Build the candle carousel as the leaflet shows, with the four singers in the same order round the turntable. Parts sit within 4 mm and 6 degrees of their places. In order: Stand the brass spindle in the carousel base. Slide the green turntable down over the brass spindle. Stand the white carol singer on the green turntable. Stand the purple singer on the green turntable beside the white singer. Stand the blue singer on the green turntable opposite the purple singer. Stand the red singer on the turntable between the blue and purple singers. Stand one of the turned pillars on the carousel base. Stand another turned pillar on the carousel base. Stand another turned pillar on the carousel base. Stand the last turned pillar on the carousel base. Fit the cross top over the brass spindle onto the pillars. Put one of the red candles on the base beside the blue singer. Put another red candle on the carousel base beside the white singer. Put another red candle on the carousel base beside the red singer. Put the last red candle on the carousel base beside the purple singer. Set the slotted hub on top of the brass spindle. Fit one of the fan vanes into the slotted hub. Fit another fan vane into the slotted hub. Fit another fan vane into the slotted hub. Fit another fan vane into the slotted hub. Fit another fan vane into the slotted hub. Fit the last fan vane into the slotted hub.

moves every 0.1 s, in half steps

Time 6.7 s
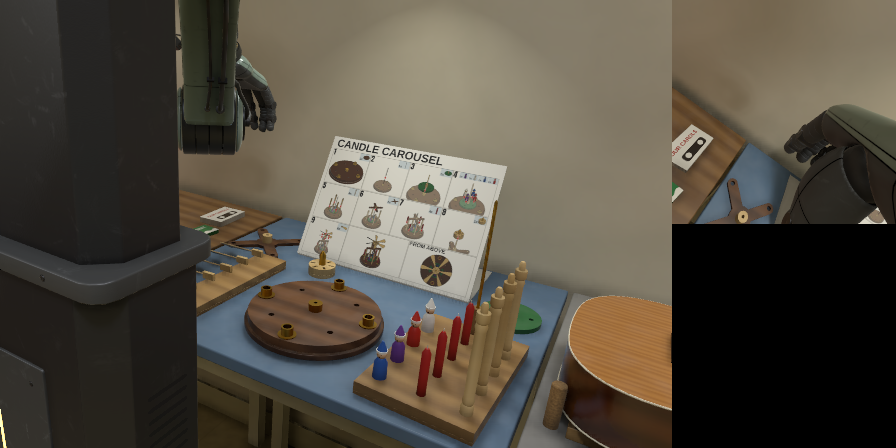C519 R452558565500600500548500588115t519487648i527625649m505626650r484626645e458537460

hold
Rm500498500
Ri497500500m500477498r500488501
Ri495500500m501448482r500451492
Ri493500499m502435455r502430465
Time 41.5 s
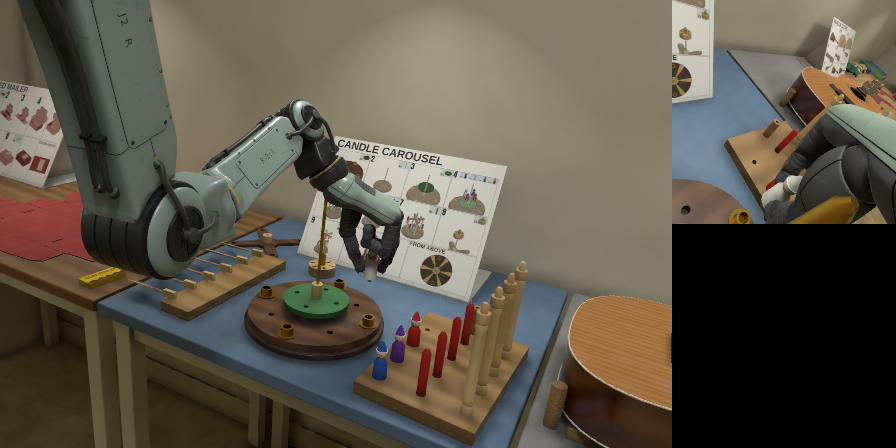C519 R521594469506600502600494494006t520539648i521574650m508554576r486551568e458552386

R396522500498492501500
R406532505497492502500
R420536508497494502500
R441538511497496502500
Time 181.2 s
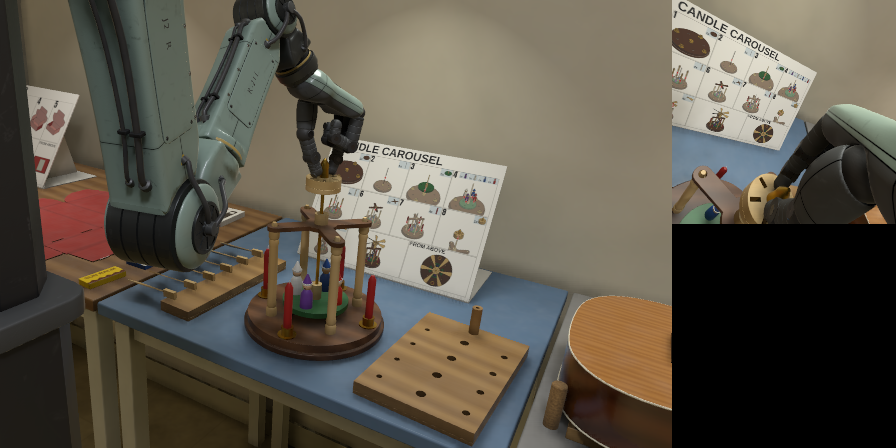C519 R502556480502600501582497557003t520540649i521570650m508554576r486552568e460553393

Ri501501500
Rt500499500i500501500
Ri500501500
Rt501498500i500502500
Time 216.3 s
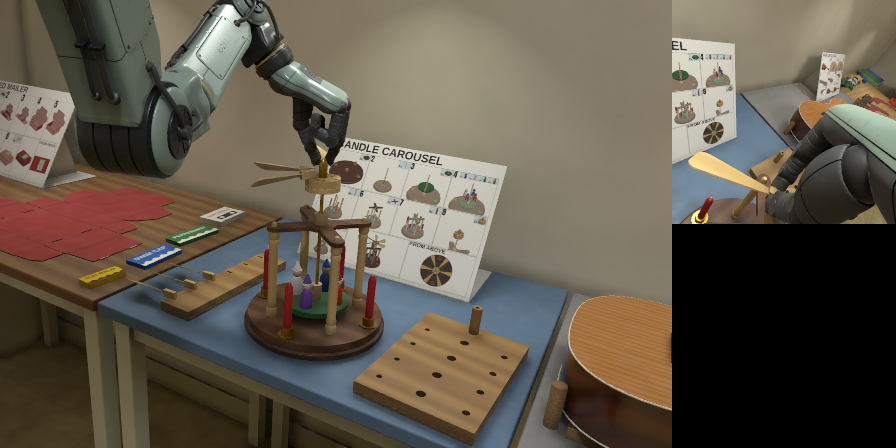C519 R501554488508599511599492493000t521545649i523567650m508554575r487551567e452529399

R500508500
R500510500
R502510499
R502508499t503515495i501484494
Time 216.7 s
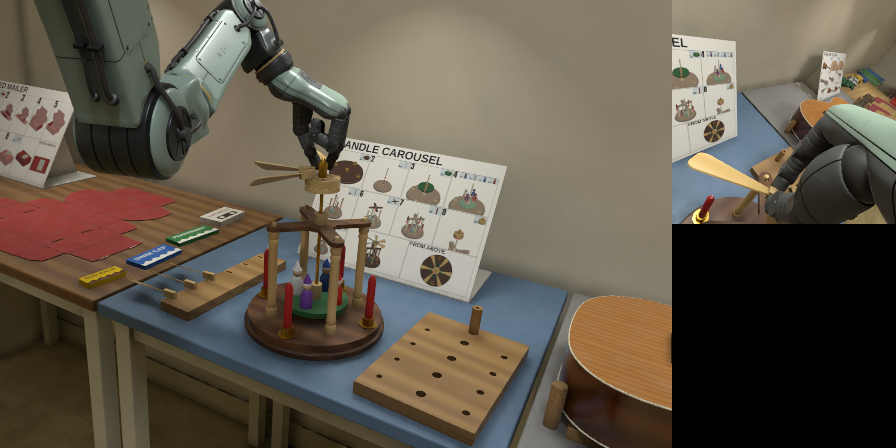C519 R501556488508599511599492493000t521545649i523567650m508554575r487551567e452530398

hold
hold
hold
R497500499500494500500
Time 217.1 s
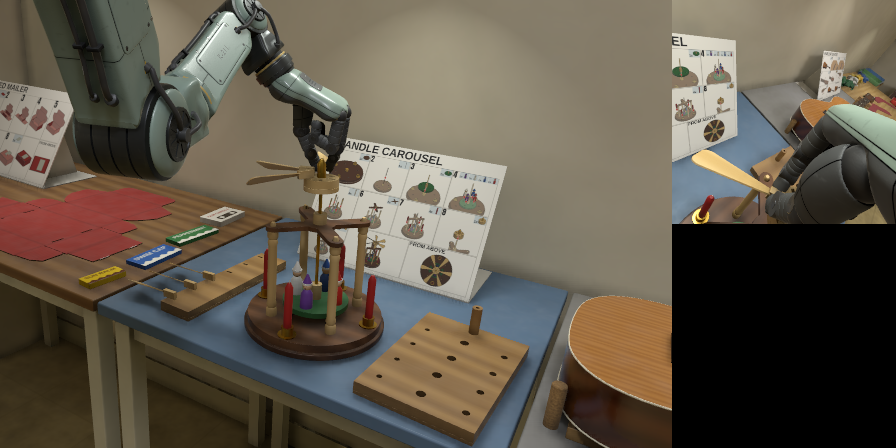C519 R501556488508599511599492493000t521545649i522567650m508554575r487551567e452530398

R496500500500486500500
R494500499500478500500
R494498499500472500500
R492498498500462500500
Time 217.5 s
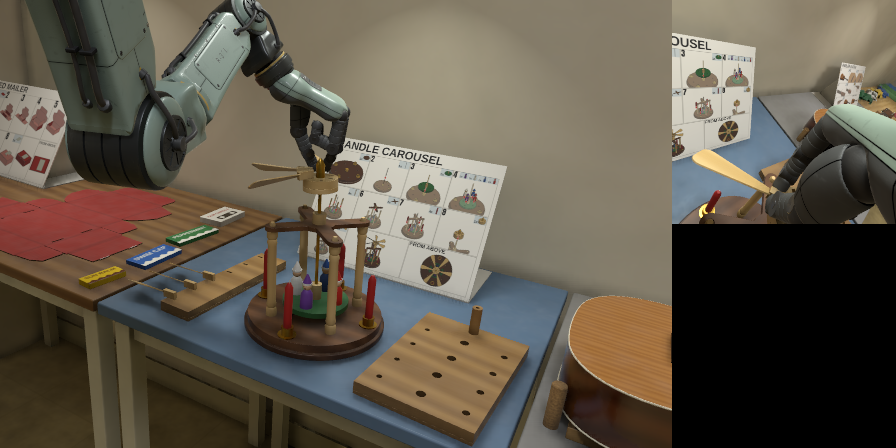C519 R500556488507599512599492509000t521545649i522567650m508554575r487551567e451531394

R490500495500454500500
R488500493502450499500t502515495
R488500493502448499500
R490500492500448500500
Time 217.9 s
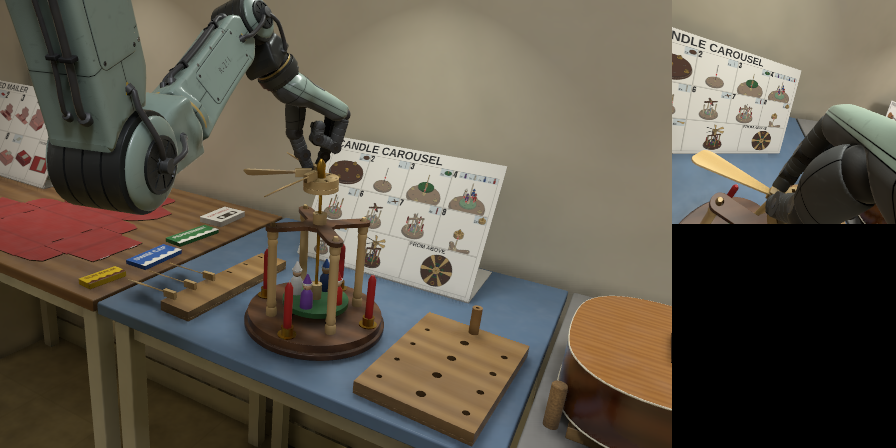C519 R497556487502599513589492545000t521545649i522567650m508554575r487551567e451535384

R492500491501448502500
R491500489501448502500
R492500488500446500500
R494502487500446500500
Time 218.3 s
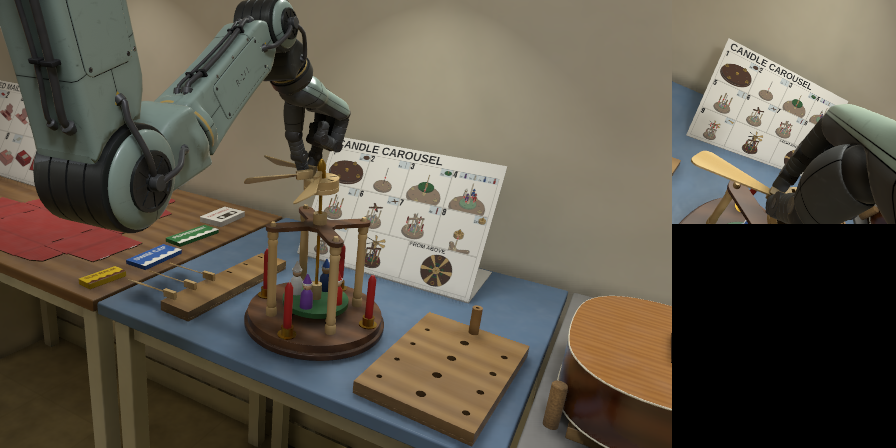C519 R494556484497599512564492577000t521545649i522567650m508554575r487551567e452536377

R495500489501448502500
R497500488499448503500
R499500487498446501500
R499500487500446500500
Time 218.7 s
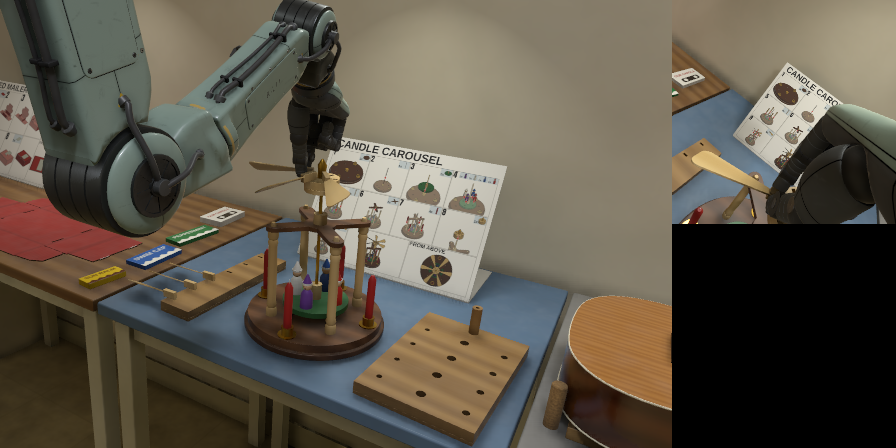C519 R493557481492599510533493594000t521545649i522567650m508554575r487551567e455536376

R500500486499448503500
R503502486499448503500
R504500488498448501500
R504502488498450501500
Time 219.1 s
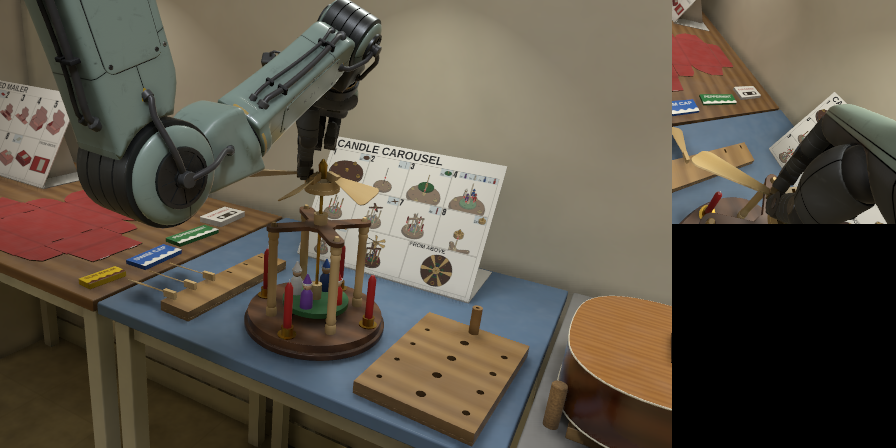C519 R493557477489599506487493599000t521545649i522567650m508554575r487551567e462534381

R505500490498452501500t501514495
R505500490498458501500
R505500492498466501500
R504500495498472501500
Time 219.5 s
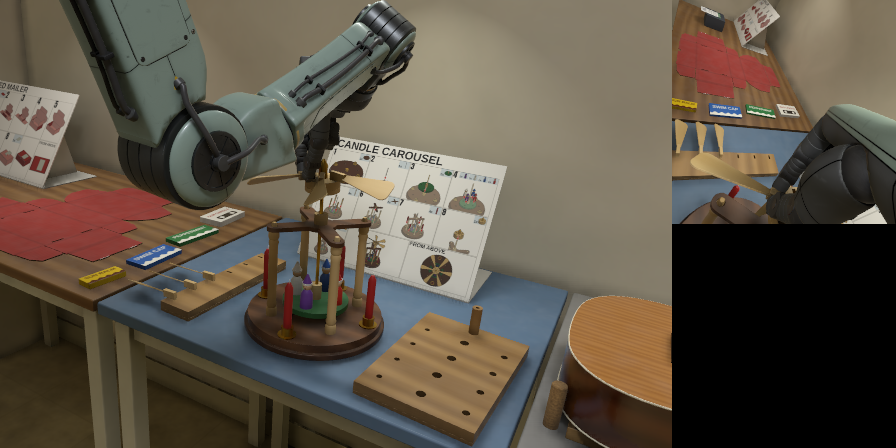C519 R494557474487599502456493590000t520545649i522566650m508554575r487551567e468531386

R504500495498476501500
R502500496498482501500
R502500499500488500500
hold
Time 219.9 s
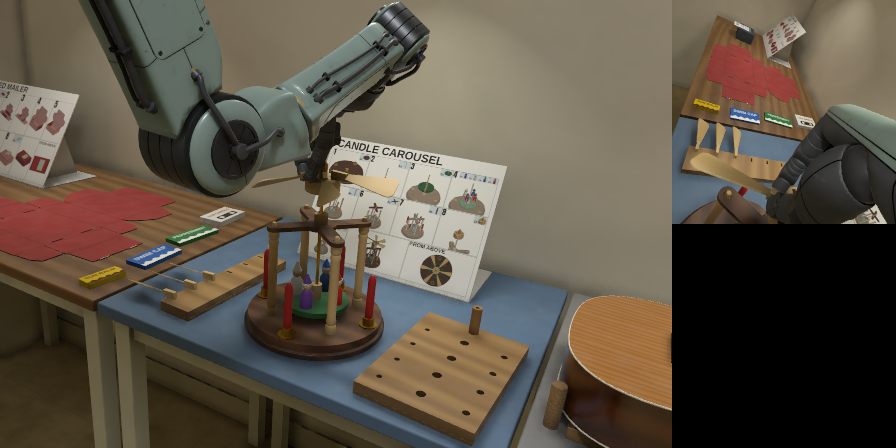C519 R495557474487599500444493582000t520545649i522566650m508554575r487551567e472529390

hold
hold
R500498500t501508498i502492498
Rt500501500i500499500
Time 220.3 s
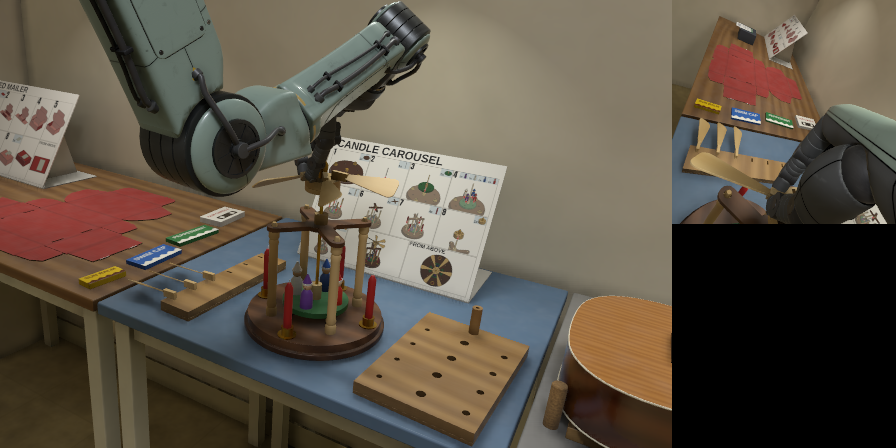C519 R495557474487599500444493582000t520545649i522567651m508554575r487551567e472529390

R501498502t500499500i500501500
hold
Rt500499499i500501499
hold
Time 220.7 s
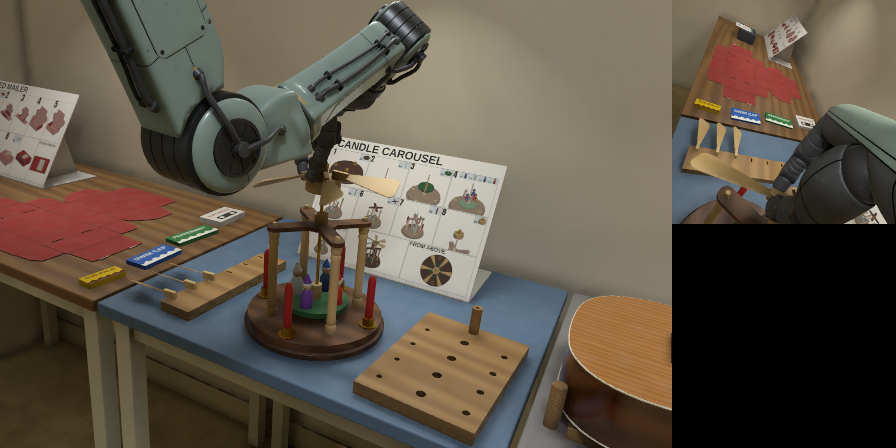C519 R495556474487599500444493582000t520543649i522568650m508554575r487551567e472529390

Rt500495500i499505500m500500501r500500501
R499498498t500493500i499507500m500500502r500498506
R499486498t500496500i499505500m500498509r500497509
R498474501t500499500m500499506r500498509
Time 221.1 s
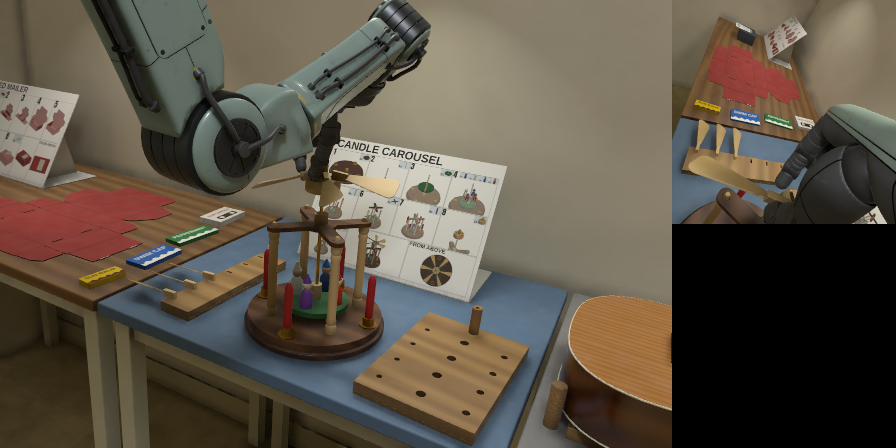C519 R495554474487599500444493582007t520537648i521575650m508553581r487549574e472529390

R493470504500502500500m500499509r500499506
R485474510500508500500m499500506r500500504
R468486521499518498500m499500506
R450502532501530497500t500498500i500502500
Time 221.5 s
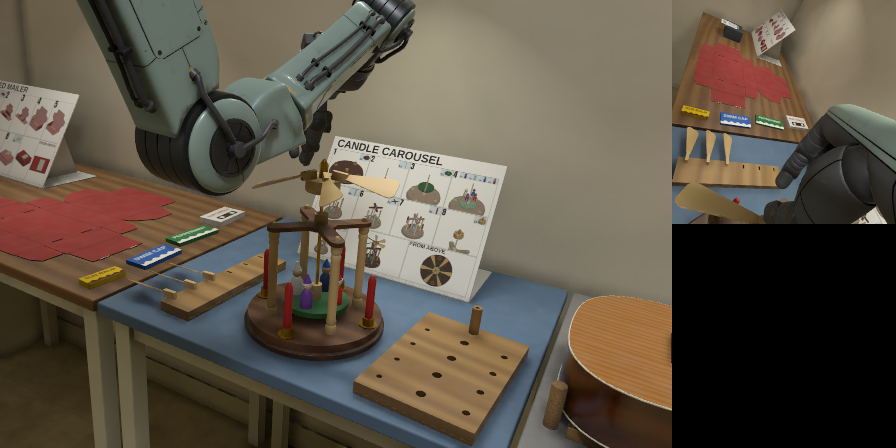C519 R490550477488599501452494588006t520538649i521575650m508552588r487548579e470529391

R436528541502540496500r500500501
R431554544502546496500m500500501
R431572544502548496500
R435582544504550495500
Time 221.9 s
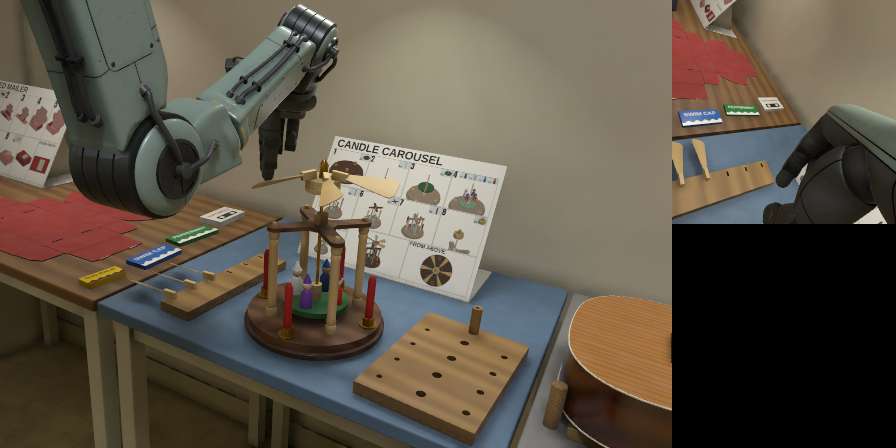C519 R475563488492600504485494599009t520536649i521576650m508552590r487548580e458534383

R438586544504548495500
R440586543503546493500
R444582538501544494500
R448576533502540496500
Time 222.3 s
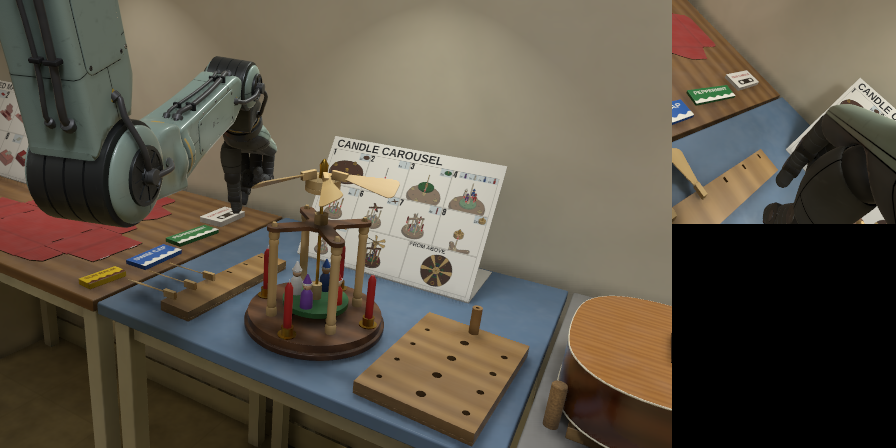C519 R462581497497600506520495598009t520536649i521576650m508552590r487548580e449536379

R451574531502538496500
R452574533501536494500
R455574534501536494500
R458570531502534496500
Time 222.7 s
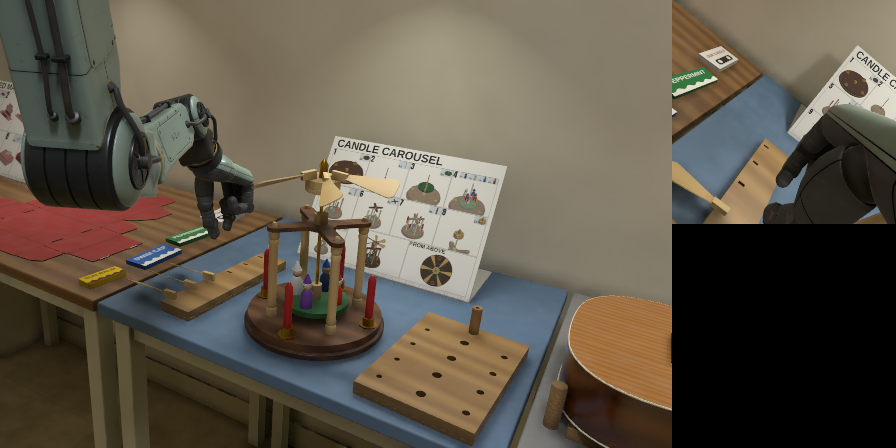C519 R454595504501600506543494590009t520536649i521576650m508552590r487548580e445535385

R461570528501532497500
R467564523499526498500
R478556517499520498500
R488546510501512497500
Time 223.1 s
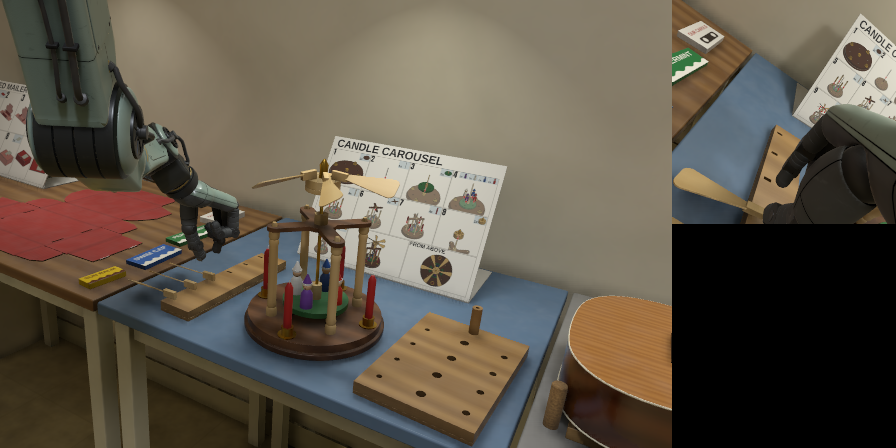C519 R446611510505600505561493579009t520536649i521576650m508552590r487548580e440530397

R495534503
R499520498
R502506499
R502502499
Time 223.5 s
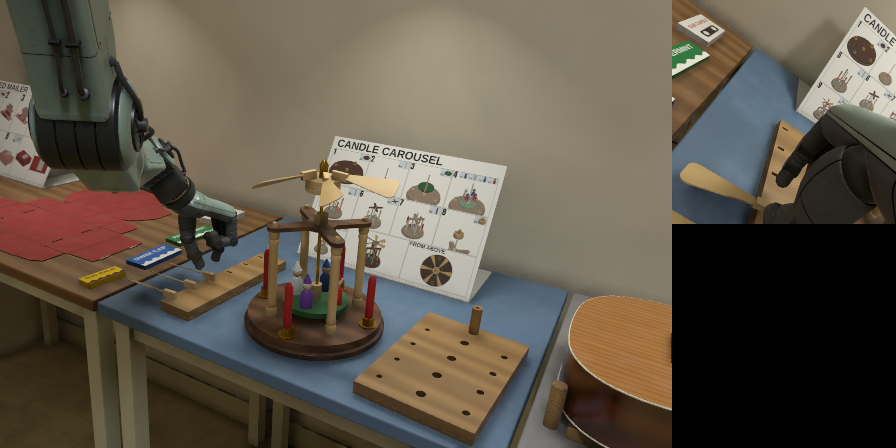C519 R446614510505600506561492578009t520536649i521576650m508552590r487548580e439529400

hold
hold
R498510501
R498524504498502501500
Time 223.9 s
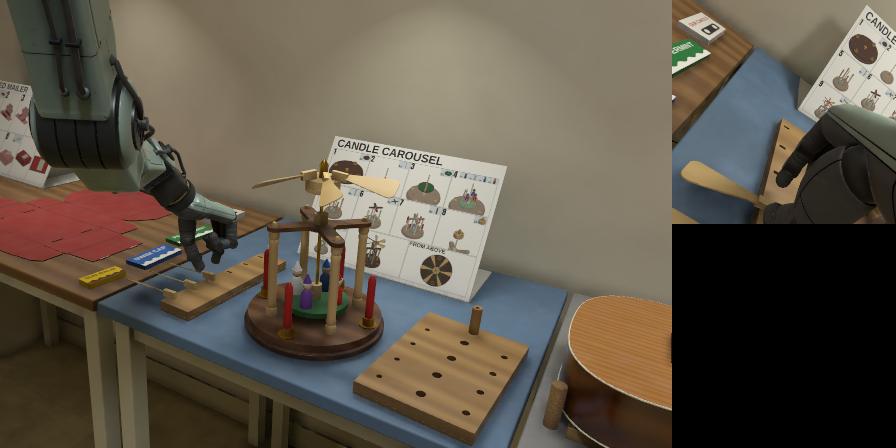C519 R446616510505600506562493578009t520536649i521576650m508552590r487548580e439529400

R499530506
R499528503
R498520501t500504500i500497500
Rt500505500i500495500
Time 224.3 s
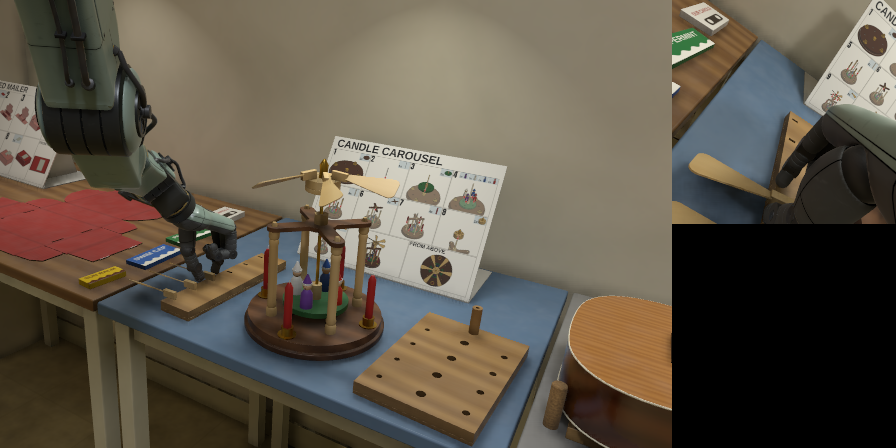C519 R446621511505600505562493578009t519536649i521576650m508552590r487548580e438526405

R500502500
Rt500504500i501495500
Rt500504500i501495500
Rt500504500i501495500
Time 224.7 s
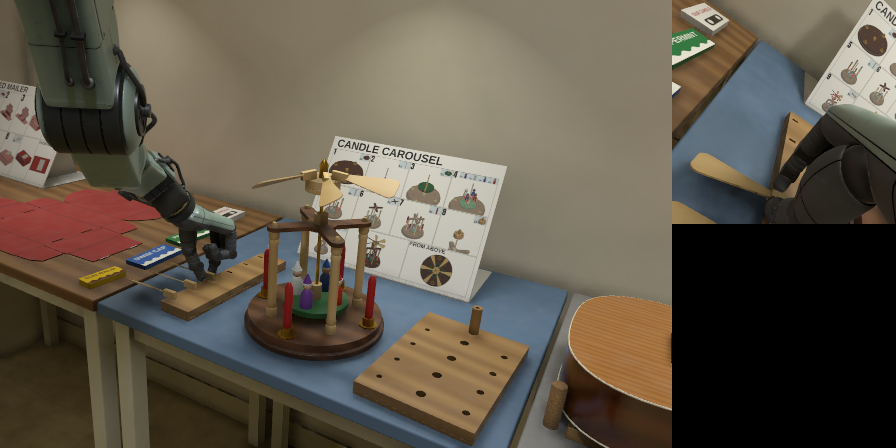C519 R446621511505600505562493578000t520542649i522569650m508552590r487548580e438526406

Rt500505500i500495500
Rt500501500i500495500
Rt500504499i500496499m500500499
Rt501510496i502491496m500500497r500500497
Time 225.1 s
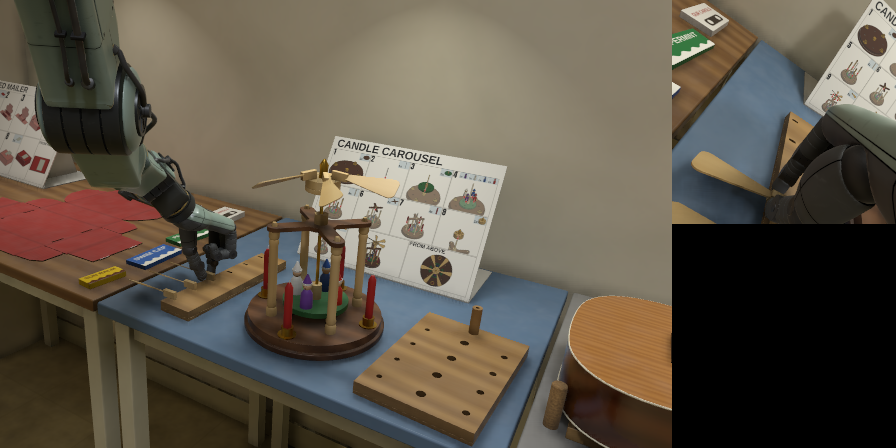C519 R446621511505600505562493578000t519543649i522566651m508552589r487548580e438526406

R502500499t501516495i502486494m500500496r500500496
R500494500m500500496
R501484502t501515495i502485494m500500496r500500496
R501474502m500500496
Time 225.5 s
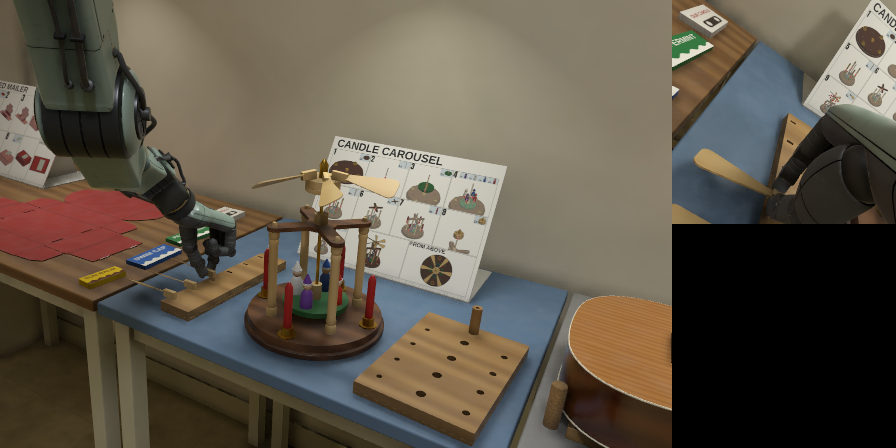C519 R446620511505600505562493578000t519545648i522566650m508553585r487548575e438527404

R504462500m500500496r500500497
R510452494m500500496r500501497
R520444487501498502500
R530436483m501500496r500501497
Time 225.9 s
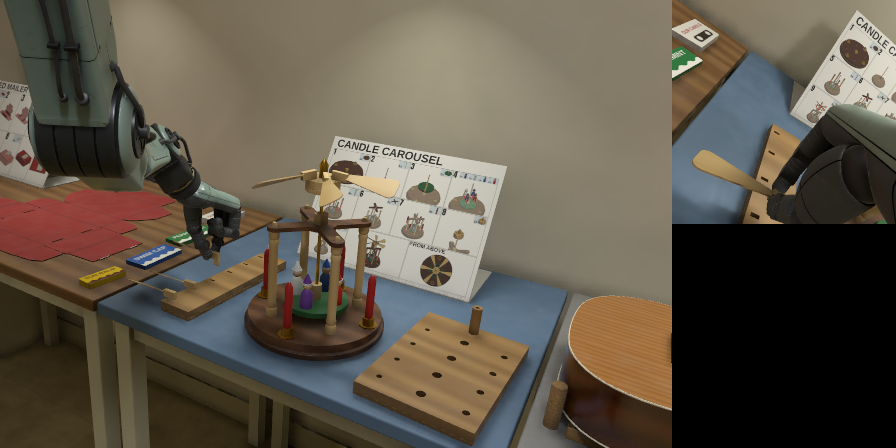C519 R449608509504600506562493578000t519545648i522566650m508553580r487549571e440530397

R538428478500498500500
R547420473500496500500m500501497r500501497
R552416469
R558412468501496502500
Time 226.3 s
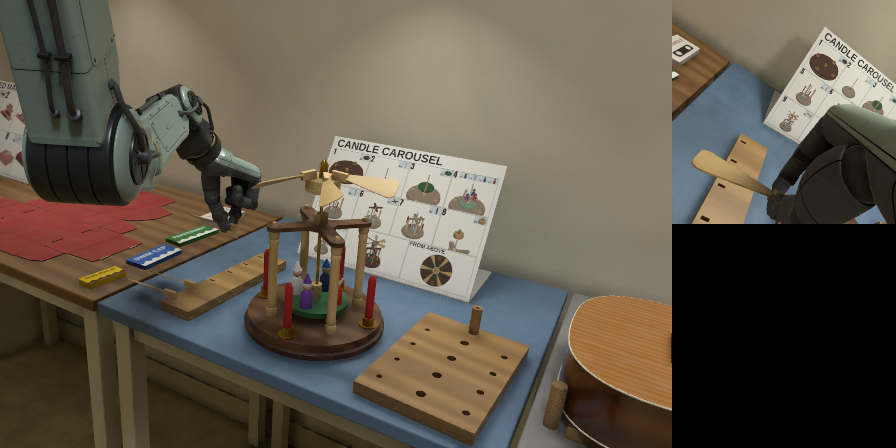C519 R459590503503600507560493580000t519545648i522566650m508554576r487550568e444534387

R562408467r500501499
R564404466498496501500
R561404466498496501500
R562408467498496501500
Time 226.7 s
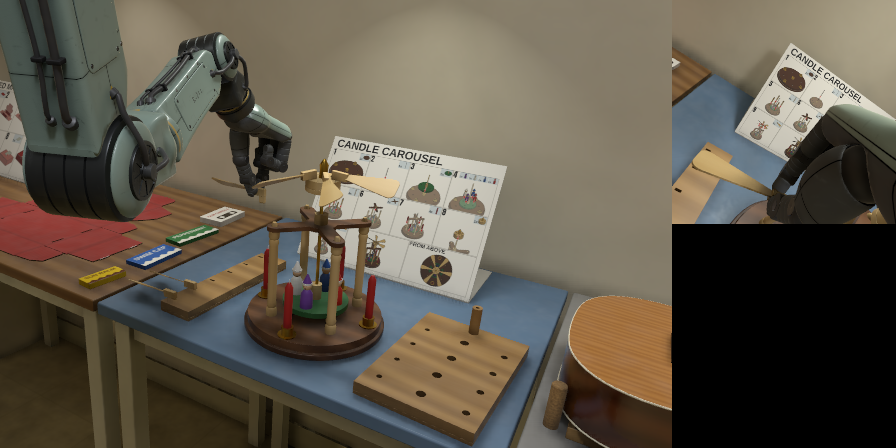C519 R473569495502600507557493582000t519545648i522566650m508554576r487551567e447535381

R565410468501496502500
R565414468501496502500
R560422468498496501500
R554434473498496501500
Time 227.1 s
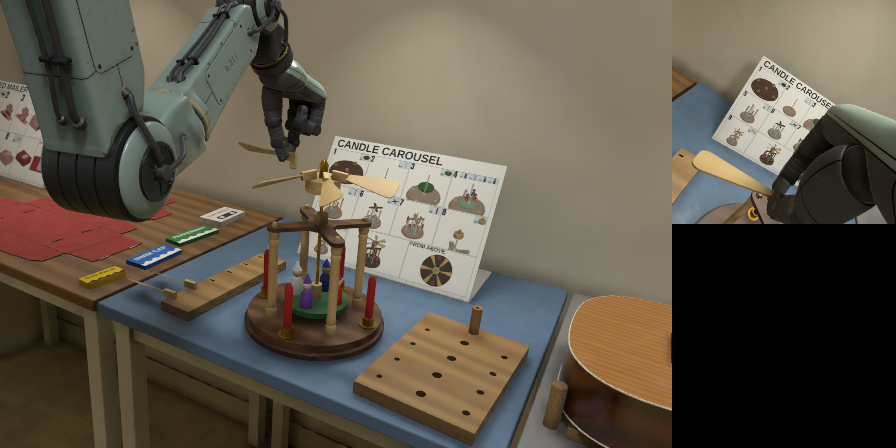C519 R486550488500600508555493584000t519545648i522566650m508554576r487551567e452535382

R545448478
R536466482
R526480485500498500500
R515500490
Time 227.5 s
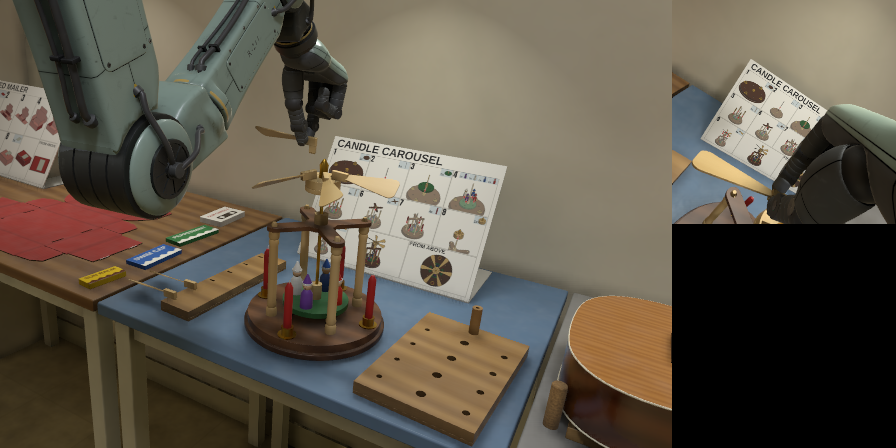C519 R493544484500600509553493584000t519545648i522566650m508554576r487551567e455534383

R505516497
R500516500
hold
hold
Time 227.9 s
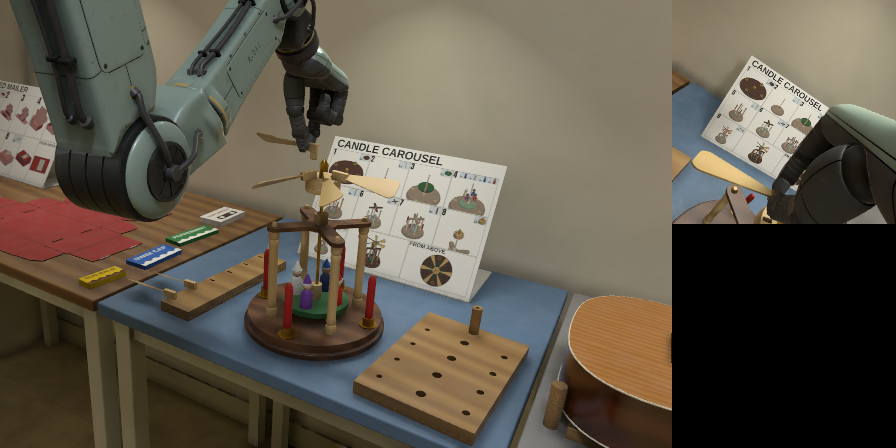C519 R493546484500600508553493584000t519545648i522566650m508554576r487551567e455535382

R500500500
hold
R499504498
R499508498500498500500
R501512497
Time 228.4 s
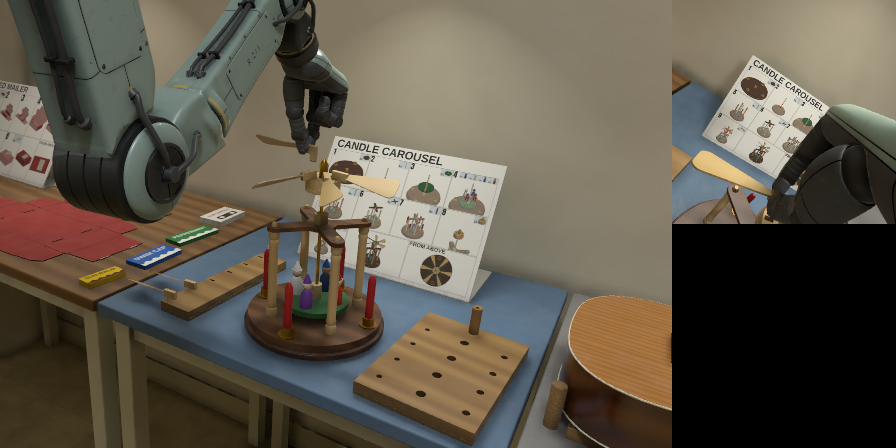C519 R493548484500600508553493585000t519545648i522566650m508554576r487551567e454535381

R500512496502498499500
R500512496
R501510497502498499500
R499510498502498499500
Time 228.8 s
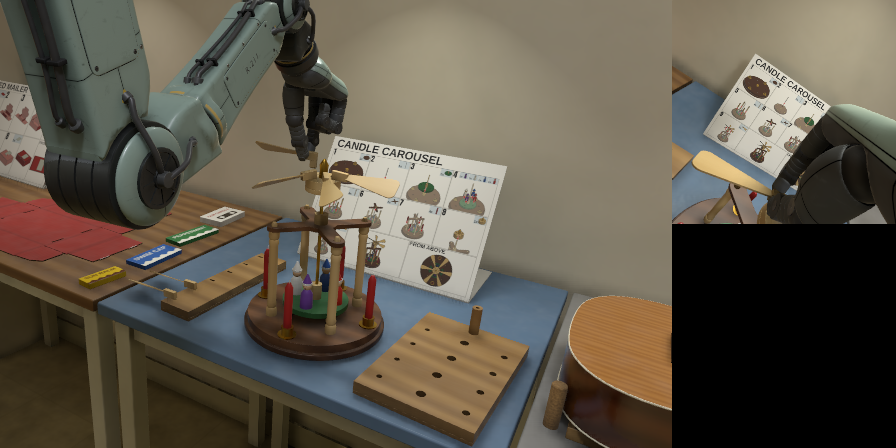C519 R493550483500600509551492585000t519545648i522566650m508554576r487551567e454536379

R499512498502498499500
R499512498502498499500
R501512497
R499510498
